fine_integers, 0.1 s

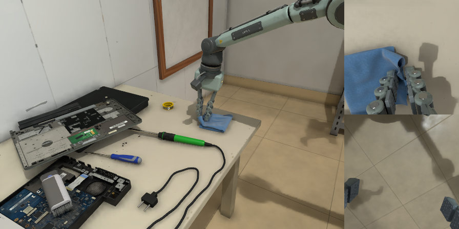R 548 90 189, 0 0 -100, 0 100 0, 116. L 557 698 29, 7 10 -99, 55 82 12, 14. Camera -154 906 465, 85 -12 -50, -17 -98 -5
54829,8975,18873,12,-31412,-2,11599,55672,69819,2910,9039,29647,1793,1376

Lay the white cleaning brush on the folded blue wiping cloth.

54824,8981,18877,12,-31414,-2,11600,55185,70344,3038,9029,29644,1795,1376
